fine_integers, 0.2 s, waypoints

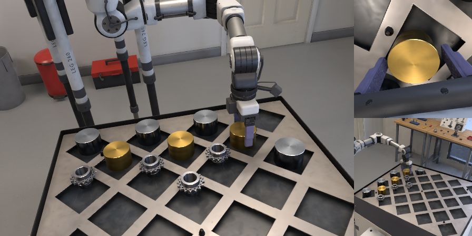R 750 138 36, 11 -5 -99, 90 -41 12, 90. Base. Camera 1230 -342 676, -66 37 -65, 55 83 -8
75003,13795,3639,25575,16396,1012,8987,0,0,0

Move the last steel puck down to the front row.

74982,14035,5882,25565,16416,1000,8987,4,-2,1
